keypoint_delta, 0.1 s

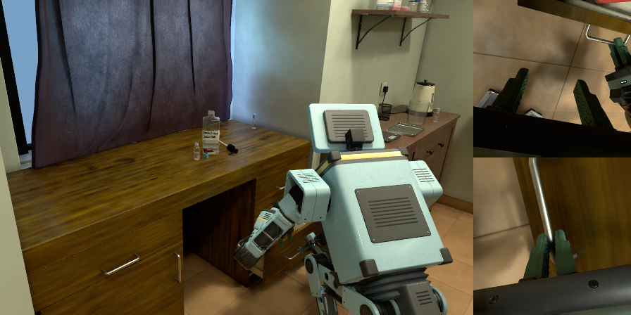R 400 1212 1734, -66 71 23, -54 -67 50, 10. L 278 1031 1553, 17 98 13, 66 -21 72, 60. Base. Camera 1399, 1 36 93, 100 -4 0

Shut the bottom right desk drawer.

R485501513496493507507506498 L500500500500500500500500500 B500500500
